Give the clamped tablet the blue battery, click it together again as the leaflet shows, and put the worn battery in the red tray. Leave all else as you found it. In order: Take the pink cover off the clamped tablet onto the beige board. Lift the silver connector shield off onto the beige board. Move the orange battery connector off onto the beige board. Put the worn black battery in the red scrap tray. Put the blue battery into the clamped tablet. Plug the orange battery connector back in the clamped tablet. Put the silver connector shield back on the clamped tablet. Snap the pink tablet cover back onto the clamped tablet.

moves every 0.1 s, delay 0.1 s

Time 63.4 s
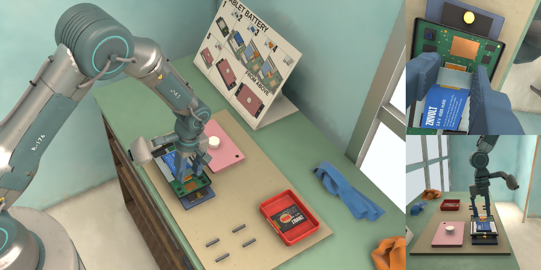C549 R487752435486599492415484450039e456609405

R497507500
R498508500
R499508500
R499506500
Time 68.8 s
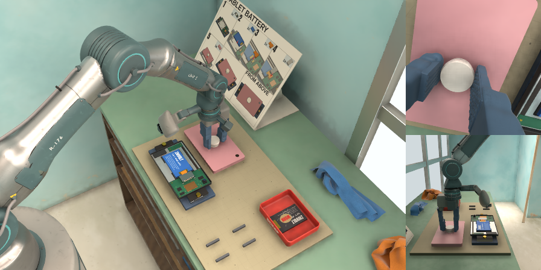C549 R507757472499600499414499449036e459629420

R486467485
R477470476
R469480467
R465491463
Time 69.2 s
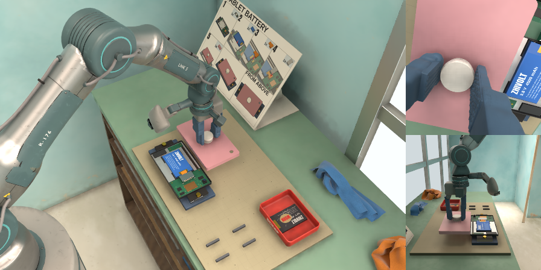C549 R499746463500600500414500449036e453614414

R464497462
R466501464499501501500
R469503468
R479507479
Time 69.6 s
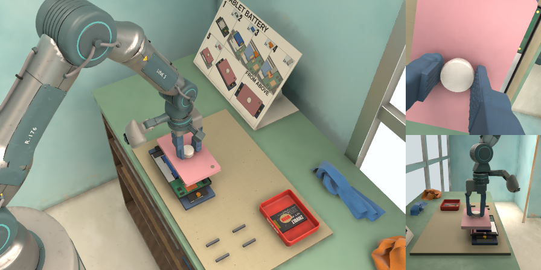C549 R485747448500600500413499450036e447604408

R489509489
R495507496
R498502498
hold
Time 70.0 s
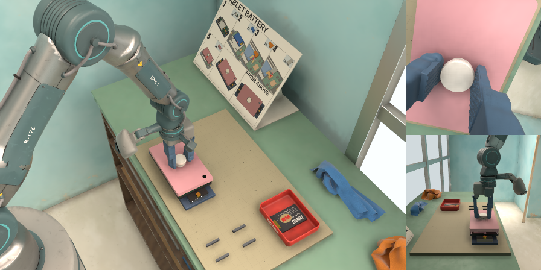C549 R482750446499600499413499450036e448605409

hold
R499503500
R499508500
R499509500
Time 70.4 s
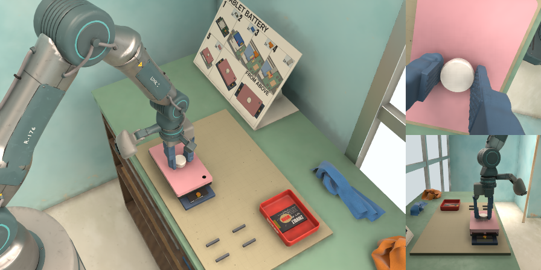C549 R482751446499600499413499450036e448606409

R500508500
R500506499
R499505499
R499504499
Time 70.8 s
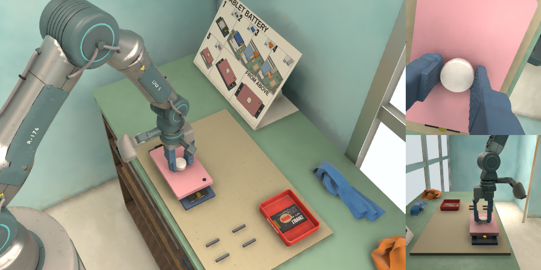C549 R482754446499600499414499450036e449607410

hold
R499501499
R499499499
R499498499
hold
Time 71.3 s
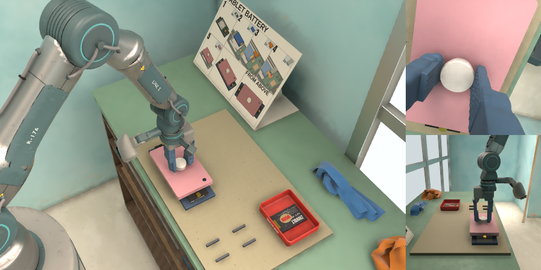C549 R482754446499600499414499450036e449607410

hold
R499498499500500501515
R499498499500500501509
hold
hold
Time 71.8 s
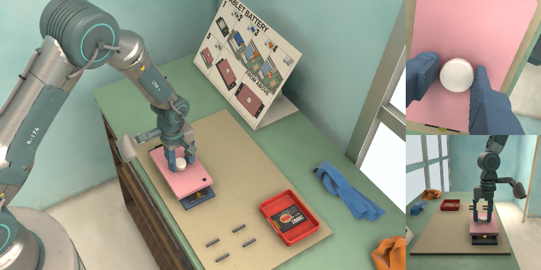C549 R482754446499600499414498450045e449607410

hold
R498499499
R497495499
R497488499
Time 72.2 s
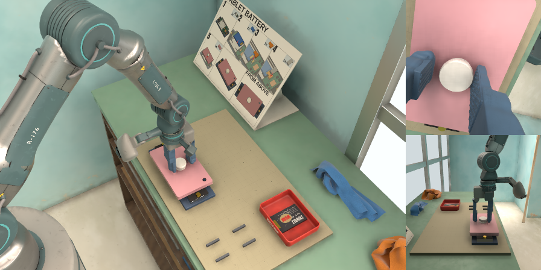C549 R481753445498600499414498450045e449607410

R498479499500500500540
R498471497500500500540
R494463493500500500540
R487458486500500500535
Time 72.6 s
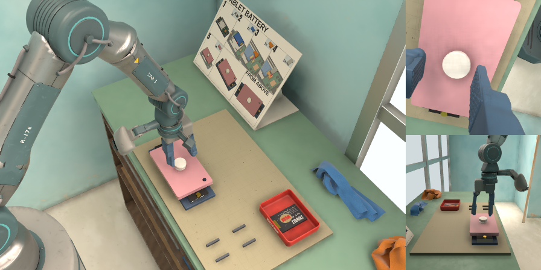C549 R480742444498600499414498450080e444599405

R481460479
R477467474
R479477476
R484485482
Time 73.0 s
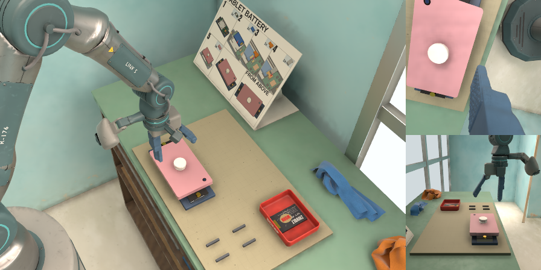C549 R472728435499600500414499450090e434587394

R491491490
R496496496
hold
hold
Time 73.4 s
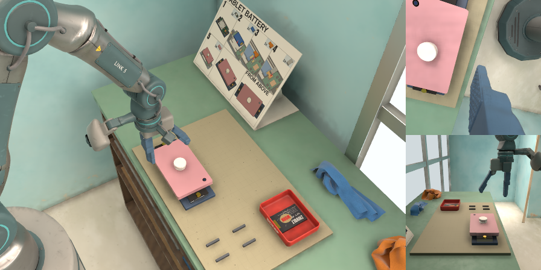C549 R470726432498600499414498450090e432585391

hold
hold
hold
hold
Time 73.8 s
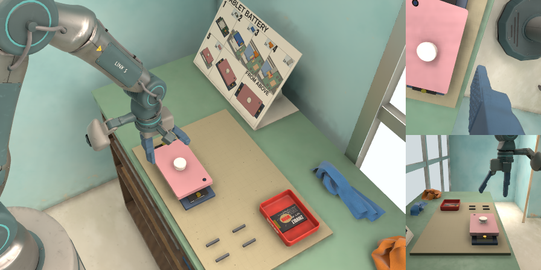C549 R470726432498600499414498450090e432585391

hold
hold
hold
hold
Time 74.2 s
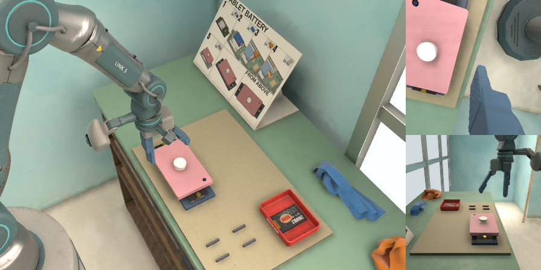C549 R470726432498600499414498450090e432585391

done
